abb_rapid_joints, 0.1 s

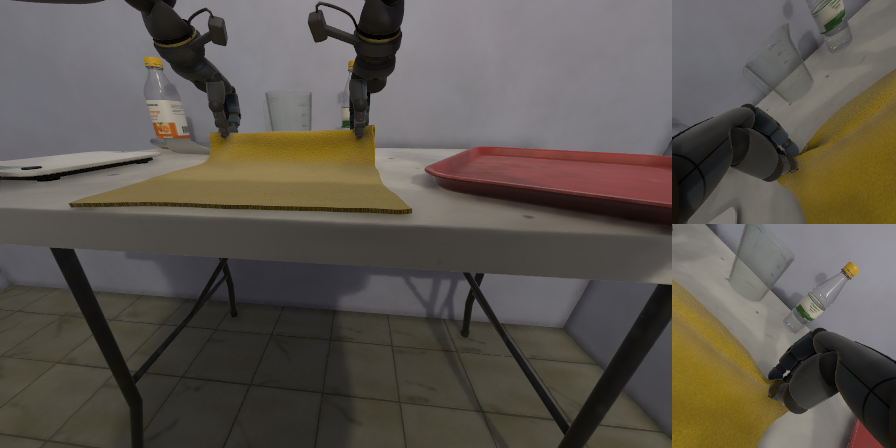R joints 119 4 -92 65 62 -71 63, 749 14 66, 6 0 -100, 100 6 6, 0, tips 17 25 105, 26 40 106, 7 40 106. L joints 113 45 -83 88 60 -71 50, 744 268 66, 5 1 -100, -100 -6 -6, 0, tips 17 -30 107, 26 -43 107, 7 -43 107. Torso joints 83. Head 6 24. Camera 298 10 76, 91 9 -41, 10 -99 0
T_ROB_R: MoveAbsJ [119.1,4.0,-92.4,65.1,61.9,-70.8,63.3], vmax, fine, tool0;
T_ROB_R: g_MoveTo 0.0;
T_ROB_R: Set_thumb [17.2,25.4,105.1];
T_ROB_R: Set_index [26.3,39.6,106.2];
T_ROB_R: Set_middle [7.2,39.6,106.2];
T_ROB_L: MoveAbsJ [113.4,44.5,-83.2,88.2,60.4,-70.9,50.2], vmax, fine, tool0;
T_ROB_L: g_MoveTo 0.0;
T_ROB_L: Set_thumb [16.7,-29.6,106.5];
T_ROB_L: Set_index [26.3,-42.7,107.4];
T_ROB_L: Set_middle [7.2,-42.7,107.4];
Set_torso [83.4];
Set_head [5.9,23.9];

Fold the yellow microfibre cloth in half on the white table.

T_ROB_R: MoveAbsJ [119.0,3.7,-92.3,64.4,61.9,-70.6,62.9], vmax, fine, tool0;
T_ROB_R: Set_thumb [20.2,55.6,91.8];
T_ROB_R: Set_index [26.3,20.6,92.8];
T_ROB_R: Set_middle [7.2,28.9,100.2];
T_ROB_L: Set_thumb [21.2,-64.4,88.9];
T_ROB_L: Set_index [26.3,-19.9,92.0];
T_ROB_L: Set_middle [7.2,-29.0,99.7];
